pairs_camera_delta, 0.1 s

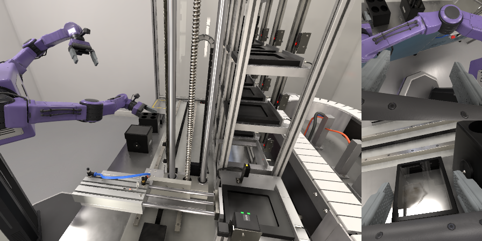R -177 -32 1121, 90 43 9, -14 48 -87, 94. L -501 -313 942, 44 88 -19, -60 13 -79, 94. Camera 560, 2 -87 -49

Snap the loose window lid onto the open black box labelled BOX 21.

R: position x=+8 y=+10 z=+5 rotation rx=+0.1 ry=-0.2 rz=-0.1
